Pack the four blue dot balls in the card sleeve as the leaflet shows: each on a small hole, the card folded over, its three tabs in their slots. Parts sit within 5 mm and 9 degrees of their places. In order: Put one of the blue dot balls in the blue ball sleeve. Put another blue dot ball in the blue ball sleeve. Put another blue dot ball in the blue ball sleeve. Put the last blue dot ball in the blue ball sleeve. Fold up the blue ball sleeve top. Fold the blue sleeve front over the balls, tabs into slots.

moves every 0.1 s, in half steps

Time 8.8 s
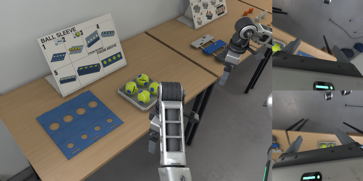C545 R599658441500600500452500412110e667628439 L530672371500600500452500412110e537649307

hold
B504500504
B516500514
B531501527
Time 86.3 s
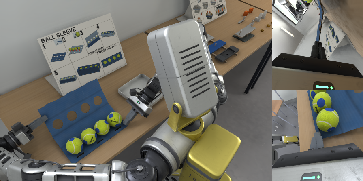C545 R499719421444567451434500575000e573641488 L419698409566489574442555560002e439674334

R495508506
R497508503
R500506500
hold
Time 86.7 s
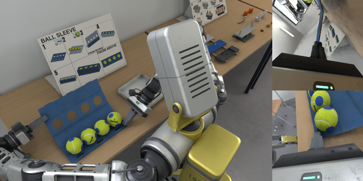C545 R498721421444567451434500575000e572642488 L419698409566489574442555560002e439674334

R500504500
R500504500
R500504500
R500504500
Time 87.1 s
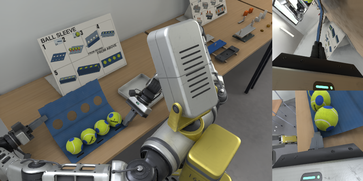C545 R498721421444567451434500575000e572643488 L419698409566489574442555560002e439674334

R500500500 L500500500500500500500
hold
hold
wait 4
R500504500
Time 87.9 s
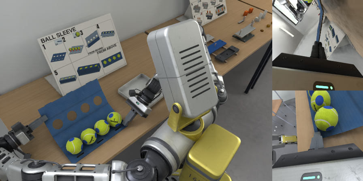C545 R498721421444567451434500575000e572643488 L419698409566489574442555560002e439674333

R500506500
R500508500
R500508500
R500508500
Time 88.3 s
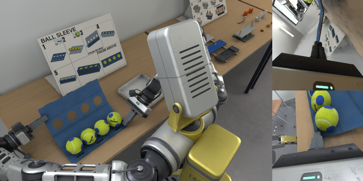C545 R498721421444566451434499575000e572644489 L419698409566489574442555560002e439674333

R500510500
hold
hold
R500508500
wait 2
L498498499502500501500
L501496498503500503500
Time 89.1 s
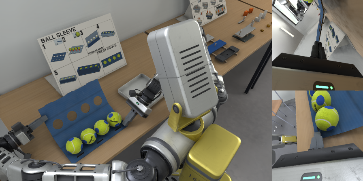C545 R498721421444566451434499575000e572644489 L419698409566489574442555560002e439674334

R500510500 L502494495506500505500
L505494494508500506500
L504494495507500508500
L504494495507500508500
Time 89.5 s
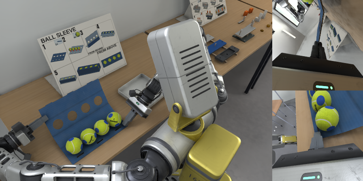C545 R498721421444566451434499575000e572644489 L420696408567488574439549563002e438673331

L504494495507500508500
L507494494509500509500
L507494494509500509500
L505494494507500508500
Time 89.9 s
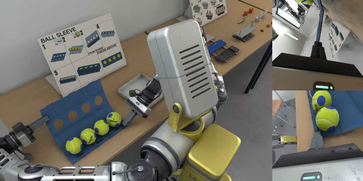C545 R498721421444566451434499575000e572644489 L421695406567488573437542565002e438672329

L504494495508500506500
L504496495509500509500
L505496494509500509500
R500510500 L505496494507500508500
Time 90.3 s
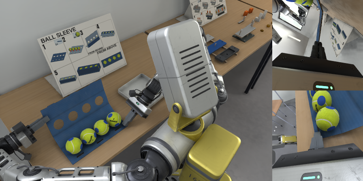C545 R498721421444566451434499575000e572644489 L422694405568488572434533568002e438671327

L505496494507500508500
L505496494509500509500
L507496494509500509500
L507494494507500508500
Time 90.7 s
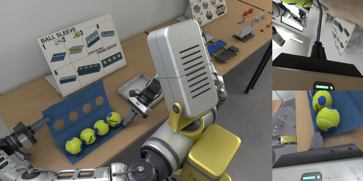C545 R498721421444566450434499575000e572644489 L424693404568487572432526569002e439671325

L507496494507500508500
L507496494509500509500
L507498494509500509500
R501510503 L507496494509500509500
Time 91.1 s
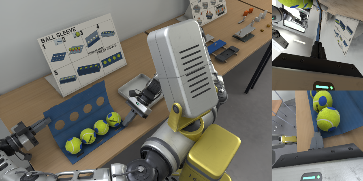C545 R498722421444566450434499575000e572645489 L425692402569487571431517571002e439670322

L505496494508500506500
L505496494508500506500
L505496494510500507500
L505498494510500507500
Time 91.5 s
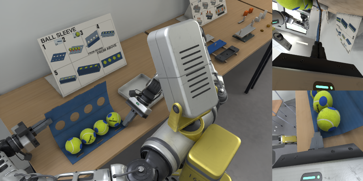C545 R498722421444566450433499575000e572645489 L427691401570487570431508572002e439670320

L504498495506500505500
L502498496505498502500
hold
hold
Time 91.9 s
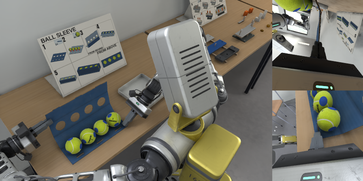C545 R498722421444566450433499575000e572645489 L428691400570487570430504571002e439670319

L500500500
hold
L500500500503500499500
L501498498504500502500
L504496495507500503500
L508494493510500507500
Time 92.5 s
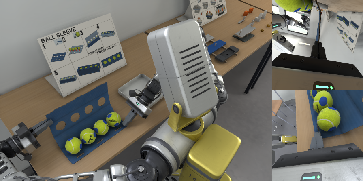C545 R498722421444566450433499575000e572645489 L428691399571487569430501572002e439670318

L511492490514500508500
L513494486515500511500
L513494486515500511500e506490481
L513494486515500511500
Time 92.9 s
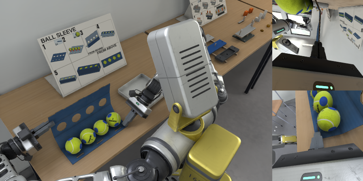C545 R498722421444566450433499575000e572645489 L431690397572487568431489571002e440668314

L513496486515500511500
R501512503 L514498484515500511500
L514496484515500511500
R502510501 L513496486513500510500
